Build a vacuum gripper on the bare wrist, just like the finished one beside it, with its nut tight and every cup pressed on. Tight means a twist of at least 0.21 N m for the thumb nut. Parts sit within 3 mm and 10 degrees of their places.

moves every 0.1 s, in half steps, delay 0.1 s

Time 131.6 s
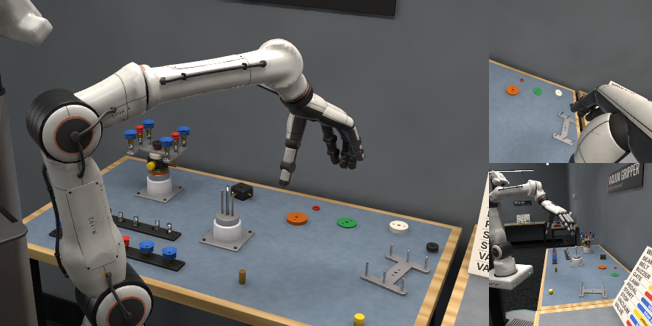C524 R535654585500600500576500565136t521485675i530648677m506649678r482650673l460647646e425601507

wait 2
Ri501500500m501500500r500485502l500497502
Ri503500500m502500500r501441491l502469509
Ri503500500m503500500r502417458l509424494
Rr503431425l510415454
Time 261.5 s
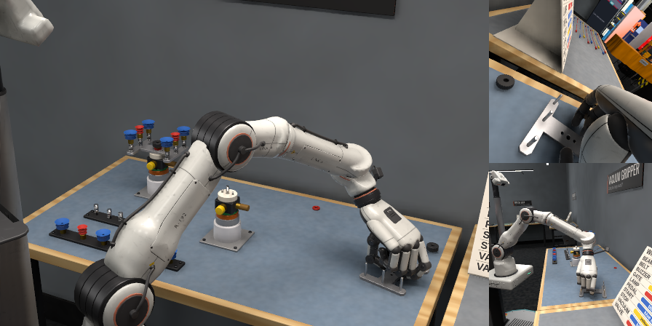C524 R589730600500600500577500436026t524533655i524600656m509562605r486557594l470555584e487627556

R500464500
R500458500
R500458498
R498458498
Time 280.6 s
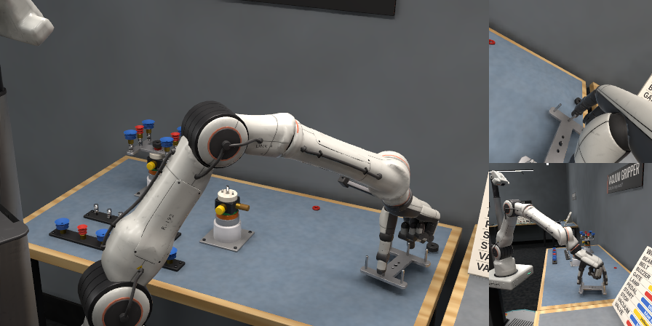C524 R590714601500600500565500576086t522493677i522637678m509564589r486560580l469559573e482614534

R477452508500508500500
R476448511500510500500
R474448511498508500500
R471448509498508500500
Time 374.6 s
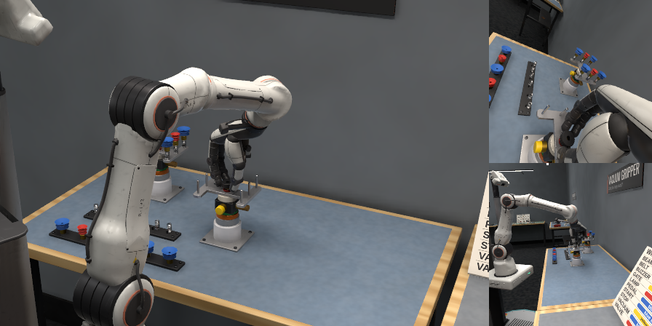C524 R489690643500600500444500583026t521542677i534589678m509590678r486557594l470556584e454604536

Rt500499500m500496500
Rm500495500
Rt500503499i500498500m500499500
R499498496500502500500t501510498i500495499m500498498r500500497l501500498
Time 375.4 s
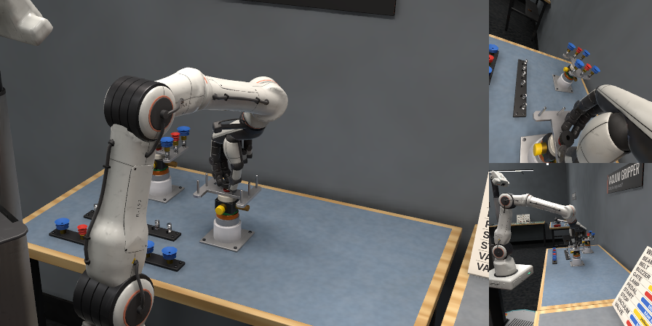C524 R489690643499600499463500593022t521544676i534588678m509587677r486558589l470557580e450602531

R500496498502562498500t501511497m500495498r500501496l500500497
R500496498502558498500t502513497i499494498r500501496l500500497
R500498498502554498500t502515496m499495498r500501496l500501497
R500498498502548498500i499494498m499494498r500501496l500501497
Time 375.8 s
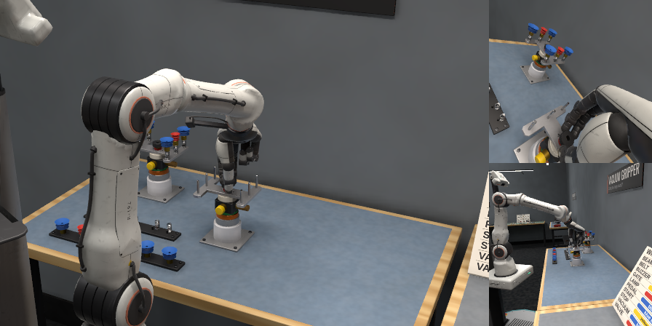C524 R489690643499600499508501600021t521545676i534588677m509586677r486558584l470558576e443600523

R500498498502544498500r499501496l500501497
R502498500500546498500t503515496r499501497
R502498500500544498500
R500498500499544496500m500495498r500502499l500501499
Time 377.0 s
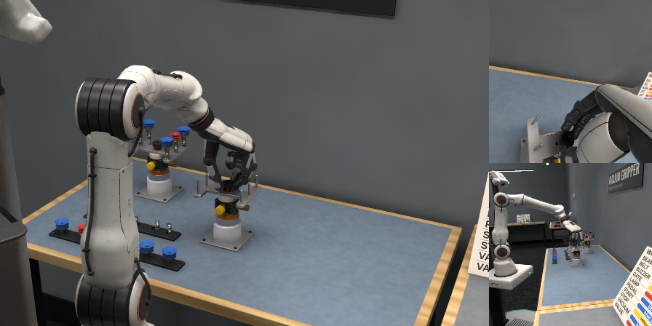C524 R488690643499600501596501529020t520545676i534587677m509585677r486561579l469560572e441601529

R504500501498570498500
R504500501498570498500
R504500501498570498500
R504500501498570500500
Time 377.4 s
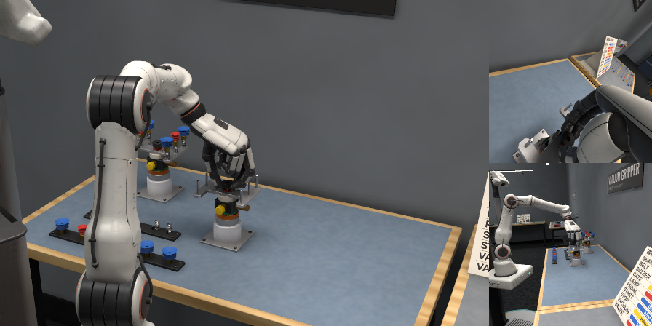C524 R488690643500600502597500476020t519545676i534587677m508586677r486561579l469560572e442605544

R504498501498570500500t505516496
R504498501496570501500
R504500501496572501500
R506500499498564500500
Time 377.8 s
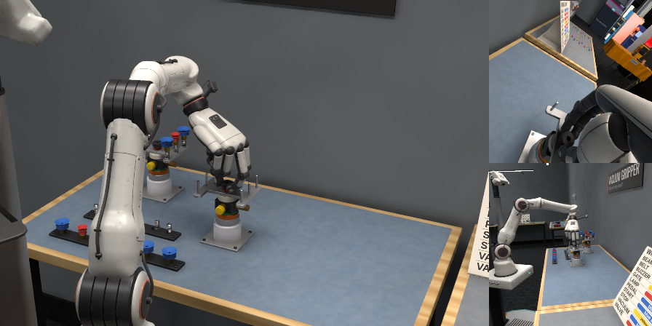C524 R488690643501600501571500430020t519545676i534587677m508586677r486561579l469560572e445613561

R506500499500550502500
R506500499500532502500
R506500499498514500500t506515496i499494498
R504500499498504500500
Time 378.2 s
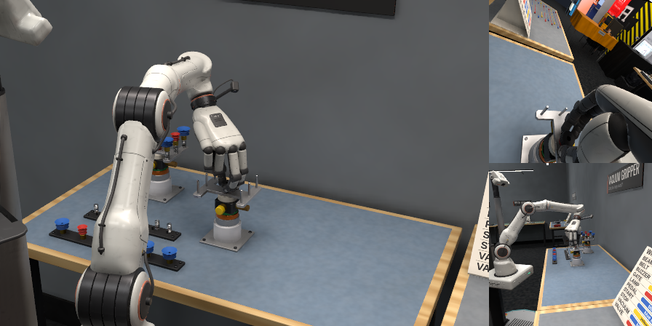C524 R488690643500600501551500414020t519545676i534587677m508586677r486561579l469560572e448617567

hold
R506498497
Rt503508498i499497499m500497499
Rt500501500i500499500m500499500
Rt500499500i500501500m500501500
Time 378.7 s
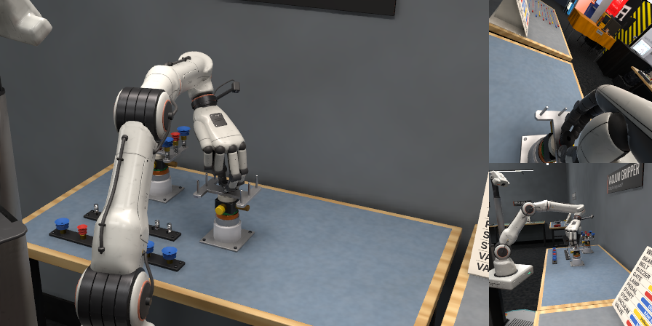C524 R488690643500600500550500414021t519544676i534587677m508586677r486561579l469560572e448618568

Rt500499500i500502500m500502500
Rt501499500i500503500m500503500
R502500498t501499500i500503500m500503500
Rt501497499i500503500m500504500
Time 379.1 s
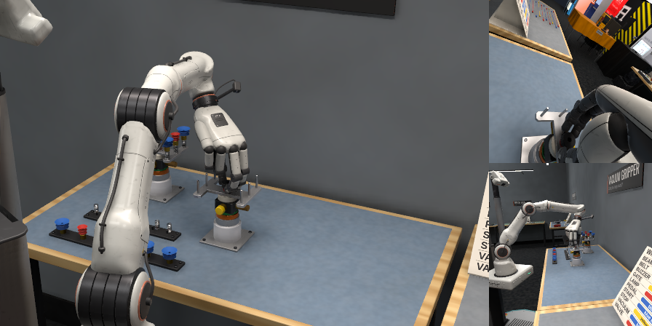C524 R489690643500600500550500414027t519542677i534590677m508590678r486561579l469560572e448618568

Rt501497499
Rm500502500r500499501l500499501
Rt501499500i500501500m500502500r500498506l501498505
R499494496500494500500r500498505l500498504
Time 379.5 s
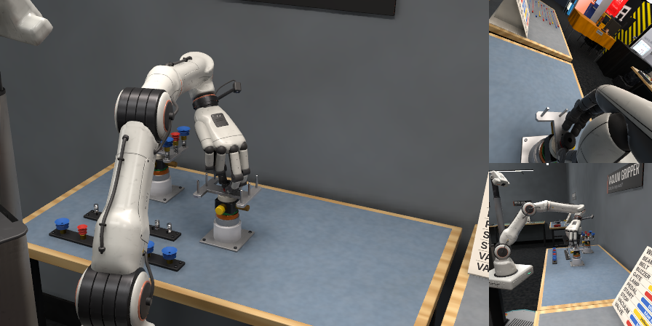C524 R489690643500600500550500414032t520539676i534592677m508593678r486559581l469558574e448618568

R497486496500484500500t501500501i500502501r500498509l501498507
R497484496502464500500l500499505
R499488496502436500500r500499506l500500504
R501492496500416500500l500500502
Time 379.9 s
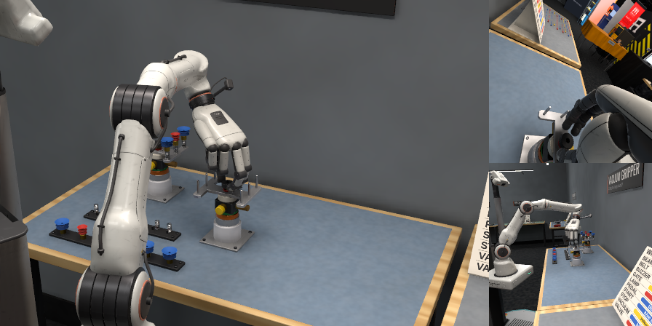C524 R489688643500600500573500431034t521539677i534594678m508594678r486557591l469557581e445613560

R500494498500408500500r500500503l500500502
R498496498502404500500
R499496496504402499500l501500502
R501496496504402499500m501501501l501499502
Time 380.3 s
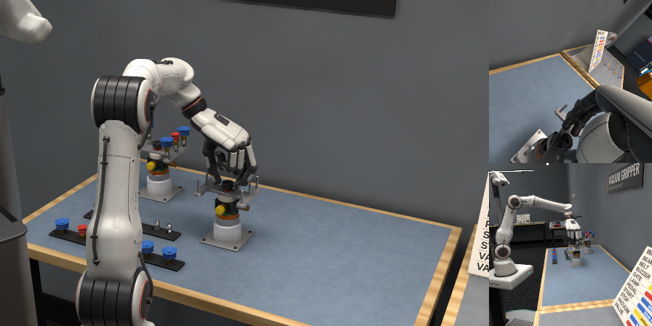C524 R489688643499600499599501487034t521539677i534594678m508593677r486557593l469557583e442605545

R499496496504404499500m501501501
R497494496504408499500
R499494496504424499500
R501496496504438501500
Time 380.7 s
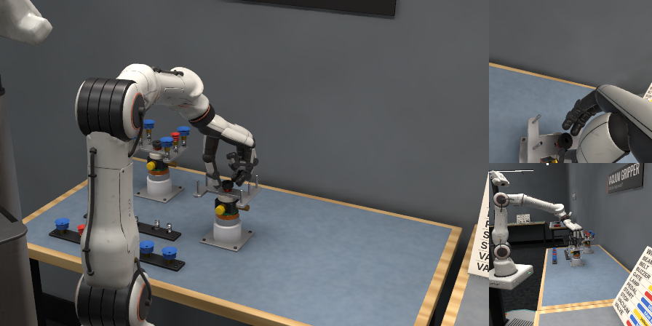C524 R488688643500600498580501560034t521539677i534594678m509594678r486557594l470556585e440600523

R502496498504444501500
R504496497504448501500
R504496497504454501500
R504498497502456502500
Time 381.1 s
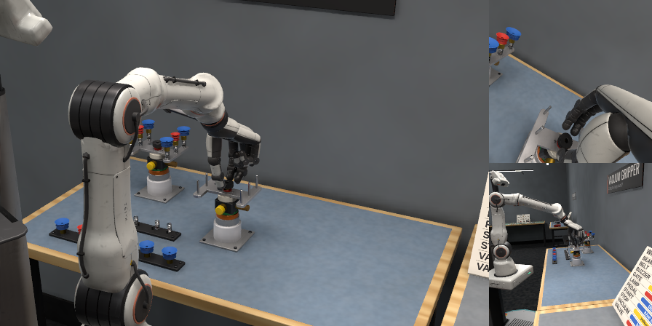C524 R488688643500600499551501586034t521539677i534594678m509594678r486557594l470556585e440600518

R504498497502456502500
R504498497502456502500
R502498498502456502500
R502498498500454502500
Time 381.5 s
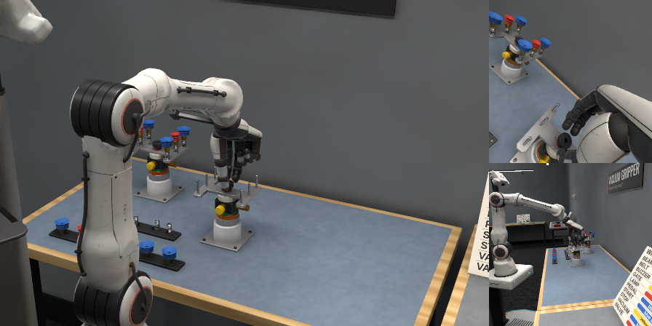C524 R489688643500600499520501598034t521539677i534594678m509594678r486557594l470556585e441600520

R502498500500454502500
R502498500502452502500
R502498500502444502500
R502498498500438502500
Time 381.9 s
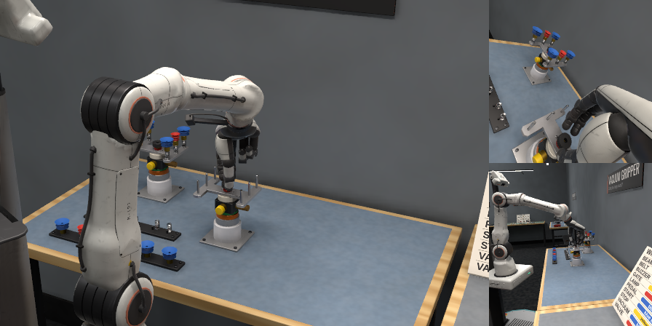C524 R489688643501600500482500598034t521539677i534594678m509594678r486557594l470556585e446601526

R502502498498438502500
R502510498498448502500
R500514500499462504500
R500510498499480504500
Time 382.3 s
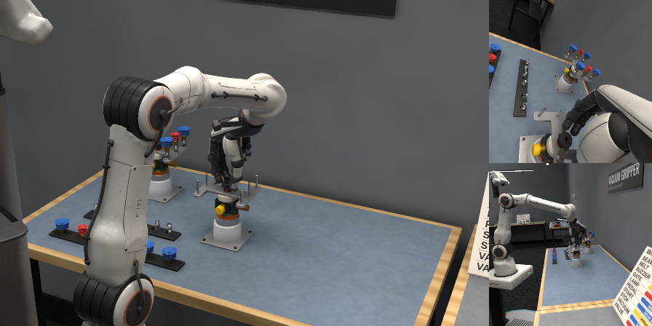C524 R489689643501600500446500584034t521539677i534594678m509594678r486557594l470556585e453603535

hold
hold
hold
Rt500504500i500496500m500496500
Rt500506500i500494500m500494500
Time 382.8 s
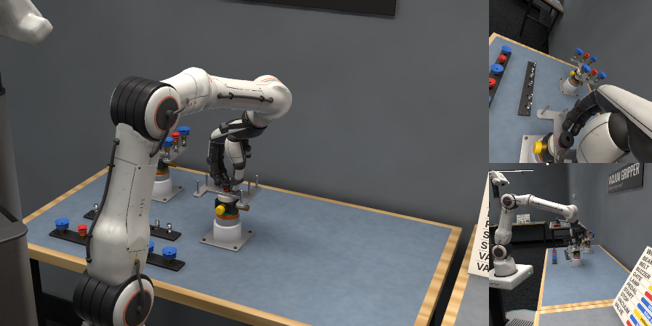C524 R489690643500600500443500582034t521539677i534594678m509594678r486557594l470556585e454604537

Ri500494500m500494500
Rt501500500i500494500m500494500
Rt500499500i500494500m500494500
Ri500499499m500494499
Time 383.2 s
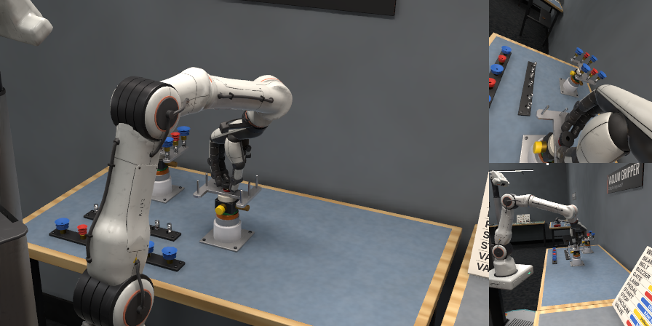C524 R489690643499600499443500582024t521542677i534588679m509587678r486557594l470556585e454604537

Rt500507499i499497499m499498499
R501498496t501514497i499495498m499497498r500500496l500500497
Rt502516496i499493498m499496497l501500496
Rt501512497i499494498r500500496l501501496
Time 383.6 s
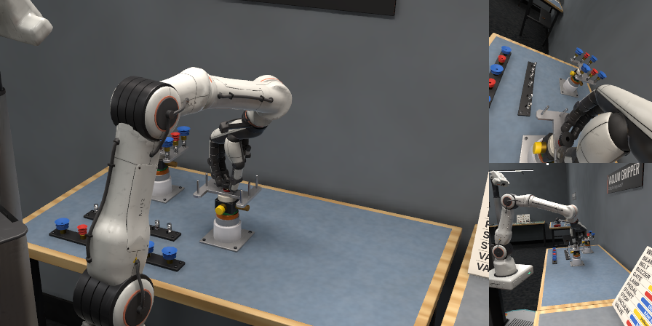C524 R489690643499600499443500582021t521543677i534587678m509585678r486557591l470556583e454604537

Rr500500496l501501496
Rr500500496
R500496498502504500500r500501496l500501497
R500498498502516500500r500501496l500501497
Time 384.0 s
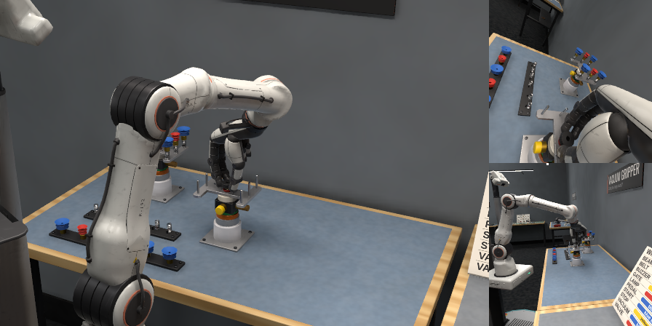C524 R489690643499600500444500583021t521544677i534587678m508585678r486557586l470557578e454604536

R500498498500532500500
R500498498500550498500m500496499r500501496l500501497
R500498498500562498500t502512496i499493498l500501497
R500498498502562498500t502514496m500495498r499501497
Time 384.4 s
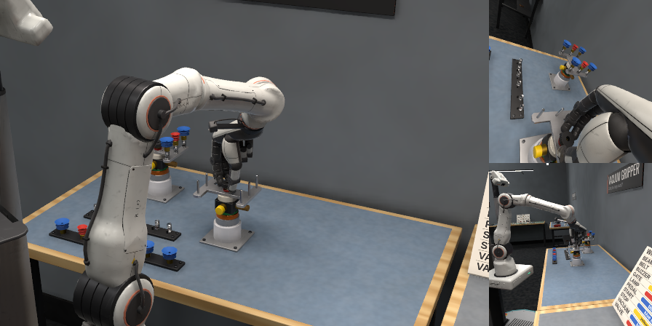C524 R489690643499600499470501595021t521544677i534586678m508585678r486559582l470558574e448601529

R500498498502558498500t502516496i498492498m500494498r499502498l500501498
R499498496502552498500t502516496
R500498498502548498500r500502499
R500498498500544498500
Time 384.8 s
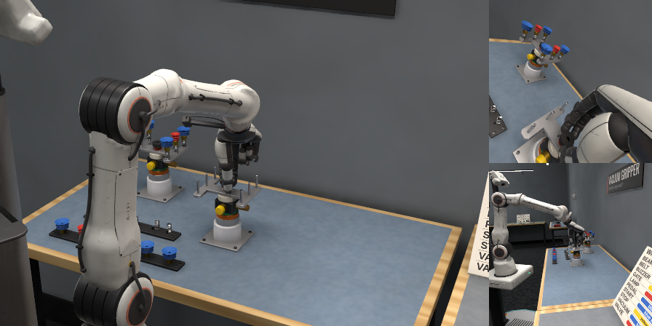C524 R489690643499600500512501599020t520544677i533586678m509585678r486560579l469560572e442600521

R502498498500544498500
R502498498500544498500
R502498498500542498500
R502498500500544498500
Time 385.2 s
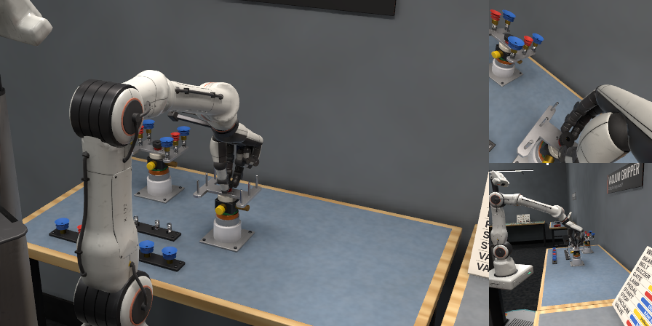C524 R489690643498600500544501590020t520544677i533586678m509585678r486561579l469560572e440600519

R502500500499548496500
R502500500497550496500
R502500498498554498500
R502500498498564498500
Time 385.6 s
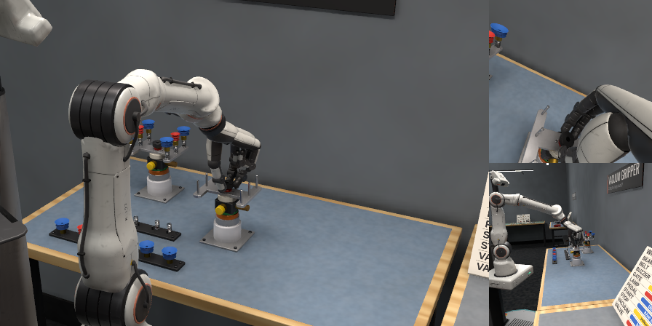C524 R489690643499600501573500568020t520544677i533585678m509585678r486561579l469560572e440600521

R502498498498570498500
R502500500498570498500
R502500500498570498500
R502500500496572499500
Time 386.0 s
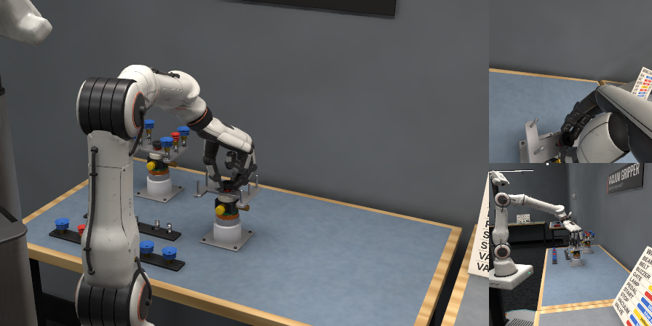C524 R489690643499600502597500523020t519544677i533585678m509585678r486561579l469560572e441602532

R502500500496570501500t504516496
R502500500496570501500
R502500500498570500500
R502500500498570500500
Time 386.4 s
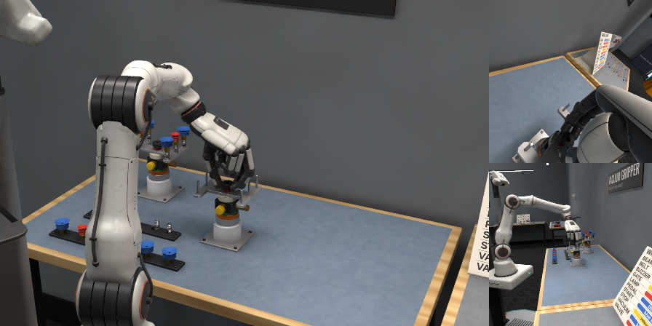C524 R488690643500600501595500470020t519544677i533585678m509585678r486561579l469560572e443607548

R504500499496572501500
R504500499496572501500
R502500498498564502500
R502500498500550502500t506516495m500494497
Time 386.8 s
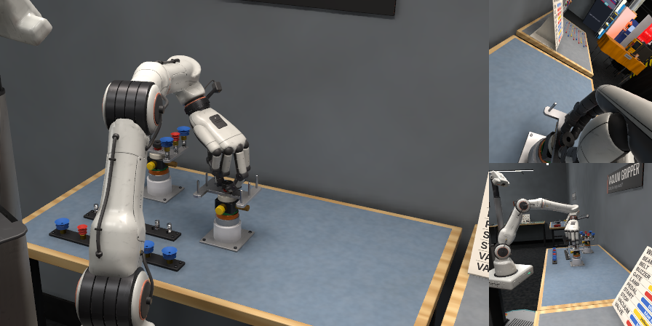C524 R488690643501600501567500426020t519544677i533585678m509585678r486561579l469560572e446615563

R502500498498532502500
R502500498498514500500
hold
hold
